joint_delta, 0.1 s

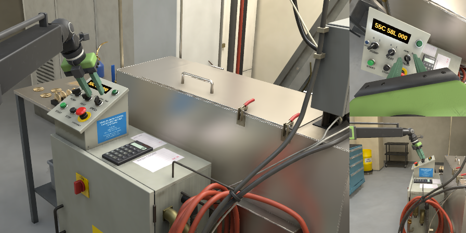R joints -84 377 -16 -68 6, 224 982 1154, 29 35 -89, 95 -21 23, 36. Torso joints 882. Camera 502 -502 1687, 0 92 -39, 100 1 1

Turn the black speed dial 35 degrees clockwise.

R498497492508504500 T475
